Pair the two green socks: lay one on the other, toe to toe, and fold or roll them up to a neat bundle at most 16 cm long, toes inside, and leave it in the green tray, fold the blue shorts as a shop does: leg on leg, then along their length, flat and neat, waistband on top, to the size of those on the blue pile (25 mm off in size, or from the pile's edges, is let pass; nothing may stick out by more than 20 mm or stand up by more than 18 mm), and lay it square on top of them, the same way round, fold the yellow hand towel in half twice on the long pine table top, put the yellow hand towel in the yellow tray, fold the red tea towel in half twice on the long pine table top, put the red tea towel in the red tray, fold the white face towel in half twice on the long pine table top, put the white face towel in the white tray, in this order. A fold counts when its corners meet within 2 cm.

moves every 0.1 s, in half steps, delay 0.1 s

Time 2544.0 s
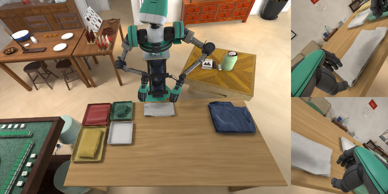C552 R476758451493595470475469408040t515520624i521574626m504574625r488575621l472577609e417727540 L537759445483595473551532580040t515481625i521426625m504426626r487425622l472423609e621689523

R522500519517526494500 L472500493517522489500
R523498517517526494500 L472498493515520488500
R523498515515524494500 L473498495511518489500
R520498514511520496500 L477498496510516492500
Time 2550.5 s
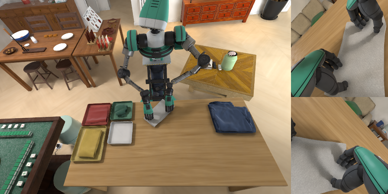C552 R487770412500600500520500402041t515519624i521574625m504575625r488575621l472577609e429723502 L525770429500600499508501600041t515481624i521426625m504425625r487425622l472423609e601690483

Rt500501500 Lm500501500
hold
Rm499501500
hold
R502500499i501500500m499500500 L500502500500498500500
R501500497500496500500 L499502503500496500500
R504500494500490500500 L498500505500492500500i501500500
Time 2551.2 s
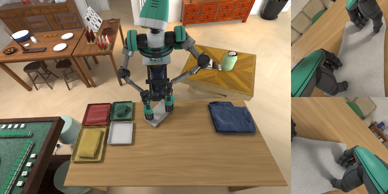C552 R488770411500600500521500402040t515519624i521574625m504575625r488575621l472577609e429723502 L525770429500600500506500600040t515481624i521426625m504426625r487425622l472423609e601690483

R507502491500486500500 L495500510500486500500
R510500488499480498500 L492502514500480500500
R511500485499474498500 L491502516500474500500e479508491
R511500485500472500500 L490500519500470500500
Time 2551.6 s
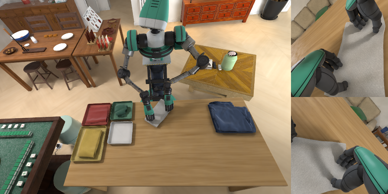C552 R489770410500600500531500405040t515519624i521574625m504574625r488575621l472577609e429721500 L524770431500600499497501600040t515481624i522426625m504426625r487425622l472423609e599692483

R515500488500472500500 L487500522502470499500
R515500490500472500500m501501501 L487502522502470499500i499500500
R516500492500470500500 L487502522500470500500t500501501m500500499
R517500494500470500500i499501501 L485502523500470500500
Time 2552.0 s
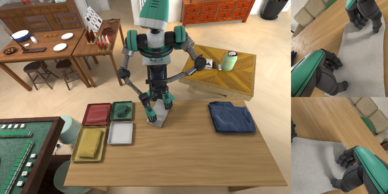C552 R492770407500600500550500414040t515519624i521574625m504574625r488575621l472577609e430719496 L521770436500600500475500597040t515481624i521426625m504426625r487425622l472423609e594695481

R518502497499472498500i499501500 L485500523500472500500
R519500499499472498500m500501500 L484502521502472499500
R518502502500472500500 L484502521502470499500e464514494
R518502502500472500500 L484500521500472500500t500501500m500500501
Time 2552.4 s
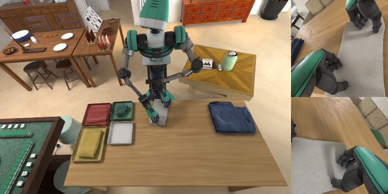C552 R496770406500600500568500426040t515519624i521575625m504574626r488575621l472577609e432716493 L518770440500600500455500589040t515481625i521426625m504426624r487425622l472423609e588699480

R515502501500476500500i501500500 L485500518500476500500
R511502502502482499500 L488502513500482500500
R509500501500490500500i501499500 L492502507500488500500i501501500
R506500500500494500500 L497502503t500501499
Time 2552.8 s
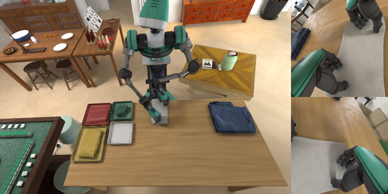C552 R499770406500600500580500440040t515519624i521575625m504574625r488575621l472577609e435714490 L515770444500600500440500580040t515481625i521426625m504425625r487425622l472423609e582702480

Rm499501500
hold
Rt501500500
Ri499500500 Lm500501500
R498498501t501498500i499502500m500503500r500502500l500502500 L500498500t501504500i500498500m500499500r500498500l500498500
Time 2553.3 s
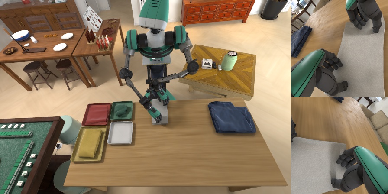C552 R500770406500600500581500442040t515519624i521574625m504575625r488575621l472577609e436714490 L515770444500600500438500579040t515481624i522426625m504425625r487425622l472423609e581702480

R498492501500502500500i499503500 L500492500m500498500
R499482503499502498500t500497500m500503500 L503482501499502498500i499497500
R499468503499504496500t500498500i500501500 L503470501499504496500t500501501
R496462506497504497500t500499500m500499500 L503464503497508497500t499499501i500499500
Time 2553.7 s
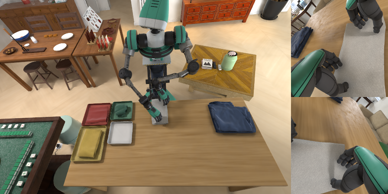C552 R500768407501600500581499441045t515517624i520577625m504577625r488577621l472579609e435714490 L515768445501600499439501579046t516484624i521424625m504424625r487423622l472422609e581702480

R493462509496506495500 L507466506495510498500
R490468514495508493500 L509472507492514496500i500501500
R487476518495510491500 L511478511490518495500e520480497
R484482525493510492500 L514484514490520495500e525478499
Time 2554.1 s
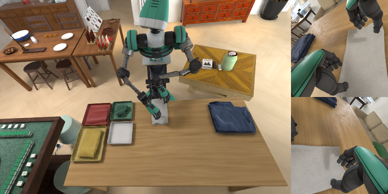C552 R498760409505600496577494437045t515517624i521577625m504576625r488577621l472579609e430715493 L517761446503600495446506584045t515483625i521423625m504423625r487423622l472422609e584699479

R481482530493510492500 L516486515487524494500
R479484536492512490500e451508542 L520486518485526495500
R477488541491512488500 L520488520485528495500
R476490545489512489500 L518492521485530495500
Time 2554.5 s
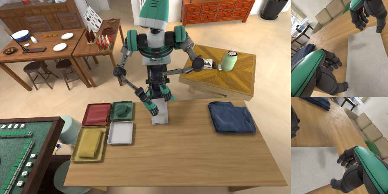C552 R494757415511599489571485431045t515517624i521577625m504576625r488577621l472579609e420717501 L521758449505599484463517591045t515483625i521424625m504423625r487423622l472422609e591694480

R479492546489514489500 L518494521483532494500
R480494548489514489500 L517494522481532494500
R481496552488512490500 L514496520482530496500e529482508
R484496553488512490500 L510498522483528496500e524484508
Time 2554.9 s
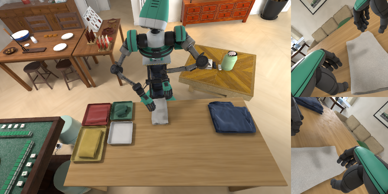C552 R490755425517596479562473426045t515517624i521577625m504576625r488577621l472579609e411719513 L524757453504595470485530594045t515483625i521424625m504423625r487423622l472422609e599691482

R487500552488512490500 L506500521483526496500e521488509
R491500555485510489500 L503502520482526498500e519492510
R494506564485510489500 L502504523481528501500e523500517
R497510572482512487500 L501506525480530503500e535512530
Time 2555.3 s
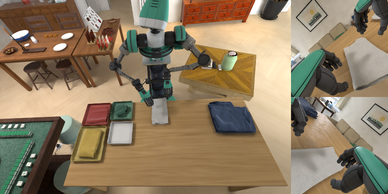C552 R487754437523592468553460425045t515517624i521577625m504576625r488577621l472579609e405721529 L525757456498591458505542590045t515483625i521424625m504423625r487423622l472421609e603688484

R503508576481514488500 L502504527479530506500e544522543
R505512581479514489500 L502508527479530506500e546524549
R506512579479514489500 L502508527477530507500e542520549
R504514573479512489500 L503508525478528508500e535514547
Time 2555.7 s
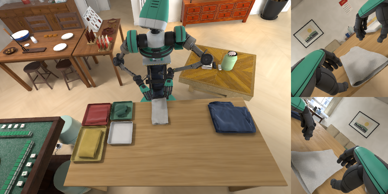C552 R488756452527584452542445428045t515517624i521577625m504576625r488577621l472579609e409726554 L525758462485583446523556580045t515483625i521424625m504423625r487423622l472421609e611692492

R504518567479510489500 L501510521479524508500e529516543
R506520555481508490500 L500510517482520509500e520518537
R505522541484506491500 L500512513484514508500e514520531
R505524524485504493500 L501516508486508507500e505524524
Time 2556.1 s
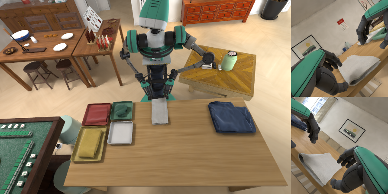C552 R489758465530573439532432434045t515517624i521577625m504576625r488577621l472579609e424725580 L525759466471573438531568566045t515483625i521424625m504423625r487423622l472421609e618695501

R503528509487502494500 L499522503488504507500e495528515
R503534503490502495500 L497530499489502506500e489532511
R504542499490502495500 L497540497489500506500e481536507
R502544495492500495500 L498544494491500503500
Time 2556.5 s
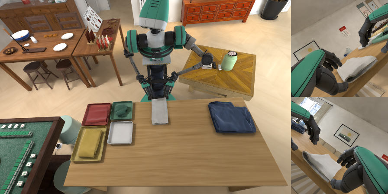C552 R490764467532566432528425441045t515517624i521577625m504576625r488577621l472579609e434725586 L524765466466566433530575559045t515483625i521424625m504423625r487423622l472421609e617701505

R502540493494500496500 L500542494493500503500
R501532491497500499500 L500534494
R502524493498500501500 L498522494
R500512496 L499512498500500500500
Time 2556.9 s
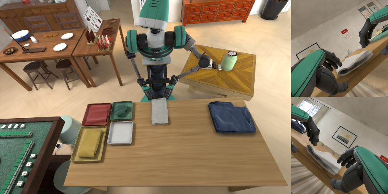C552 R491772465533562429526422444045t515517624i521577625m504576625r488577621l472579609e439728584 L524773465464562430528579555045t515483625i521424625m504423625r487423622l472421609e613707505

hold
L500500500
hold
hold
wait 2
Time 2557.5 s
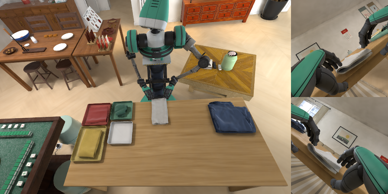C552 R491773465533562429527421444045t515517624i521577625m504576625r488577621l472579609e440729583 L524774465464562430528579555045t515483625i521424625m504423625r487423622l472421609e612708505

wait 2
R502502499 L499498496
R503502497 L498498494
R505504492499500498500 L497496491
R508506486 L495494487
R510506481 L491494482
